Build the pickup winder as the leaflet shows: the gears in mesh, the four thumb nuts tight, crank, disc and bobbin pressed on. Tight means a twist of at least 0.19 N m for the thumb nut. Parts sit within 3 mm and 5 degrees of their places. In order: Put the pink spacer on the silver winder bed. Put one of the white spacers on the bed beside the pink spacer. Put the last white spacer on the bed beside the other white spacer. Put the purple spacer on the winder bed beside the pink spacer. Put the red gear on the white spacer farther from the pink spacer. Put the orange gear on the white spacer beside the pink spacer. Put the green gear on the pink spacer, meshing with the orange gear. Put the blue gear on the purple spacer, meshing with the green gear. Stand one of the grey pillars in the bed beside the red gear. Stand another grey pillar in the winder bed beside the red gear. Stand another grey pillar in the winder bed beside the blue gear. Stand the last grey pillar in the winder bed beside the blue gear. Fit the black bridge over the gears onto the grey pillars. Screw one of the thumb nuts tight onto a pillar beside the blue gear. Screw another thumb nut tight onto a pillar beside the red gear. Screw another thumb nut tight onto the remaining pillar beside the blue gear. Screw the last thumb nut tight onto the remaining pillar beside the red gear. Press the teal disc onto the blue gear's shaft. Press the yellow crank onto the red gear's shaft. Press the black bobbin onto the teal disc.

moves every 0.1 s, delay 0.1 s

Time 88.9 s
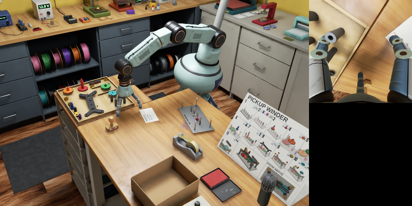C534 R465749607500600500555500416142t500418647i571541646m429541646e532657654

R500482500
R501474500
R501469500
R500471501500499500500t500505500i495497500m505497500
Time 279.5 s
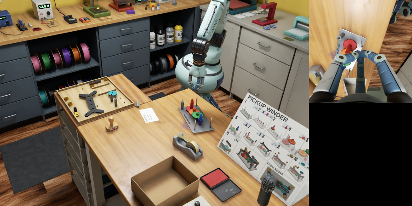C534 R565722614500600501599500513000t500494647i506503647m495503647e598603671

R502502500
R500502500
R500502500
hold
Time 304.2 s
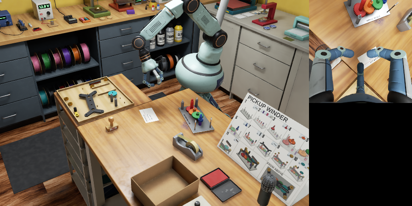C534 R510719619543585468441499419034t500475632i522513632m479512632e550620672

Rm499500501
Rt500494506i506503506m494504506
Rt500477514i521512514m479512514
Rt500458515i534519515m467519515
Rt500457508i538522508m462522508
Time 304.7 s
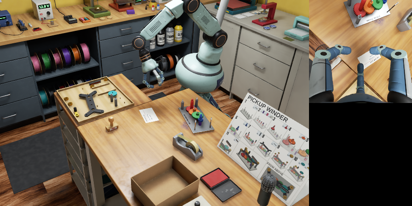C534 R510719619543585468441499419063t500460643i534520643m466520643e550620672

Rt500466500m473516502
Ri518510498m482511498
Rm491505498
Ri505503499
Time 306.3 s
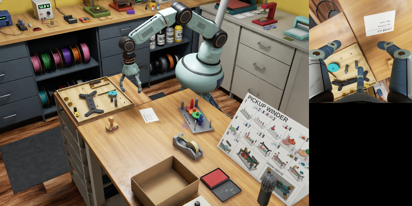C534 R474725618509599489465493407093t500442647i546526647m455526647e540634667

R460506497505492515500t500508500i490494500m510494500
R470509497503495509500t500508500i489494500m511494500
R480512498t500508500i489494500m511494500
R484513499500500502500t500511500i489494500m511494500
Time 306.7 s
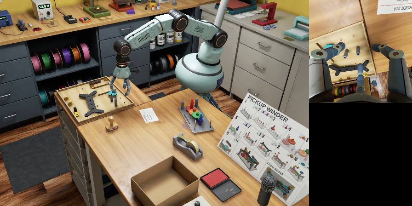C534 R458729617494600495475493404064t500453647i532518647m468518647e534646664

R485512499t500512500i489494500m511494500
R486513499t500513500i490494500m510494500
R487512499t500513500i495497500m505497500
R492508500t500513500i496498500m504498500
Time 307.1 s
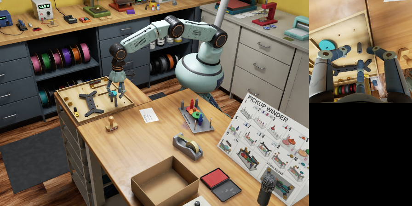C534 R452734617493600495475493404039t500466647i521512647m479512647e530652664

R497504500t500503499i496498499m504498499
Rt500504498i492495497m508495497
R500501500t500503499i498499499m502499499
Rt500507499i496498498m504498498
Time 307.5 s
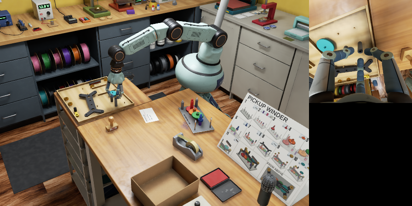C534 R451735617493600495475493404024t500475646i515509645m485509645e529656664

Rt500506499i497498498m503498498
Rt500499501i502501501m498501501
Rt500499501i505503502m495503502
hold
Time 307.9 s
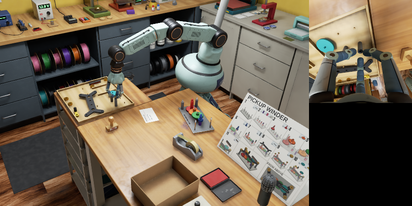C534 R451736617493600495475493404022t500478646i516509645m484509645e529656664

hold
R499504501
R498507501
R499509501
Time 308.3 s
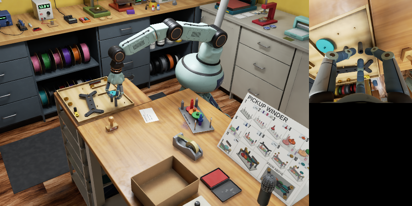C534 R451737617493600495475493404026t500479646i518511646m482511646e529656664

R500509501
R500509501
R500509501
R500509500
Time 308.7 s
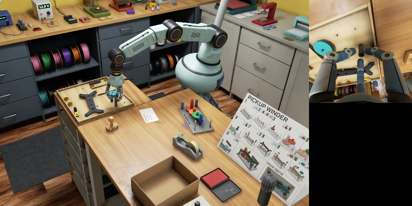C534 R450741617493600495475493404026t500479646i518511646m482511646e528658664

R500508500
R500505500
hold
hold
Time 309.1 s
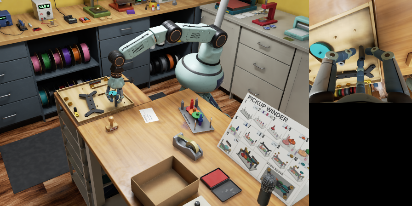C534 R450743618493600495475493404026t500479646i518511646m482511646e528659664

R501502500
R501504500
R501503499
hold
R500500500
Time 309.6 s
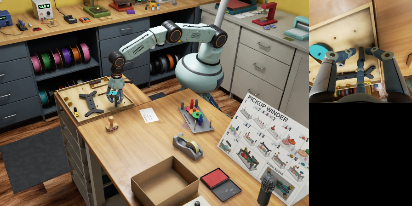C534 R451744617493600495475493404026t500479646i518511646m482511646e528659663

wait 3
Rt500509500i492495500m508495500
Rt500503499i496498499m504498499
Rt500503500i497498500m503498500
Rt500502500i498499500m502499500
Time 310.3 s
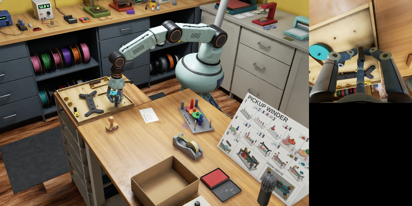C534 R451744617493600495475493404016t500484646i514508646m486508646e528659663

Rt500503500i496498499m504498499
Rt500503500i497498500m503498500
Rt500501500i498499499m502499499
Rt500503498i494497497m506497497
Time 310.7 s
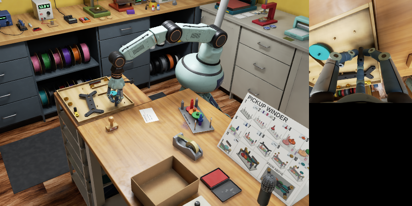C534 R451744617493600495475493404013t500486646i513507646m487507646e528659663

Rt500505497i491495495m509495495
Rt500505497
Rt500506498i491496496m509496496
hold
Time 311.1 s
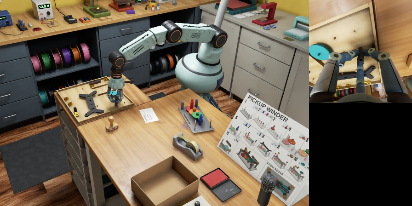C534 R451744617493600495475493404011t500487645i512506646m488506646e528659663

hold
R500498500
R500496499
R500494499
R500493500
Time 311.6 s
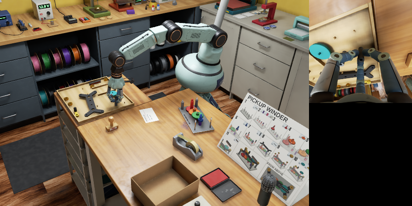C534 R451743617493600495475493404011t500487646i512507646m488507646e528659663

R500493500
R501494500
hold
R500499500
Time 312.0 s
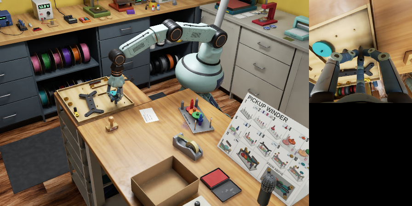C534 R451741617492600495475493404011t500487646i512507646m488507646e528658663

hold
hold
hold
R502494499
R504488498
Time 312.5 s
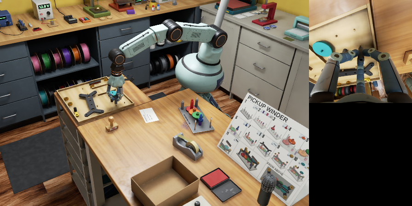C534 R451740617493600495475493404011t500487646i512507646m488507646e528658664

R505485497
R507485496
R516483491
R525480485
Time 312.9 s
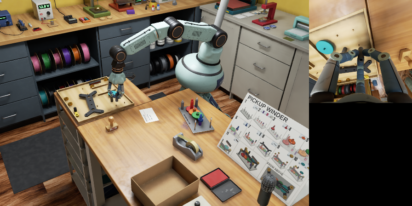C534 R453735616492600495475493404011t500487646i512507646m488507646e530653663

R530478483
R530478484
R535485481500499499500
R540492478500497499500
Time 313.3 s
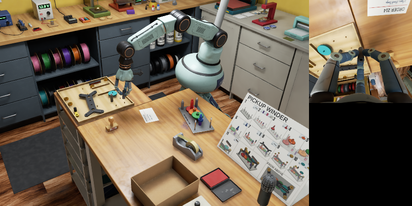C534 R467725609492600494475493404011t500487646i512507646m488507646e542639660

R543496477
R544497477500497499500
R544498477500496499500
R544499476500497500500
